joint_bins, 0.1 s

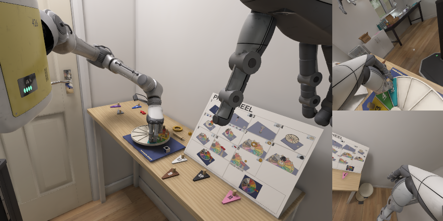R joints 46 83 -12 118 -101 91 -138, 515 -333 438, 0 0 -100, 100 0 0, 104, tips 9 -10 133, 25 112 135, 7 113 135, -11 113 131. L joints 22 70 -46 120 98 -48 -52, 446 263 62, -3 -12 -99, -7 99 -12, 4, tips 17 -41 134, 26 -62 136, 7 -61 135, -12 -46 60. Torso joints 823. Base. Camera 359 -525 519, 17 91 -38, 99 -16 5

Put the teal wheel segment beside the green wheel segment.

128 128 128 128 128 128 128 255 128 128 128 128 128 128 128 128 128 128 128 128 128 128 128 128 128 128 128 12 128 128 128 128 128 128 128 127 128 128 128 128 128 128 128 128
